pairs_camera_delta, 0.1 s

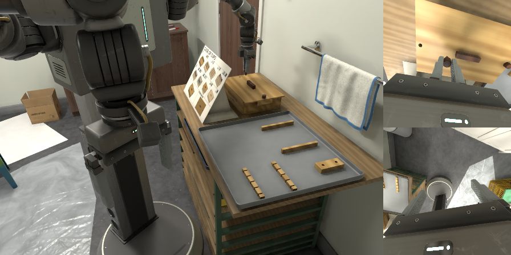R -87 85 463, 7 85 53, -70 42 -58, 110. L 300 -321 1528, 7 85 53, 25 50 -83, 19. Base. Camera 718, -7 -85 -53

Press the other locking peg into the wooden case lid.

R: position x=+0 y=+0 z=+0 | L: position x=-6 y=-13 z=+24 rotation rx=+0.2 ry=+0.0 rz=-0.1 grip=-18 | base forward=+0 left=+0 turn_left=+0.0
